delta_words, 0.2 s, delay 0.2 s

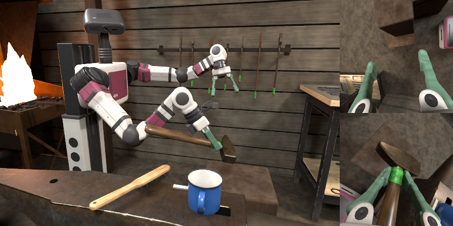R 161 325 733, 58 81 -3, 11 -12 -99, 24. L 270 201 1086, 13 91 -39, -97 20 14, 100. Camera 1185, 0 27 96, 100 0 0

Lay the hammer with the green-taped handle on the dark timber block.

R right 9 down 1 away 4 tipright 1 close 24 L left 2 away 1 tipaway 0
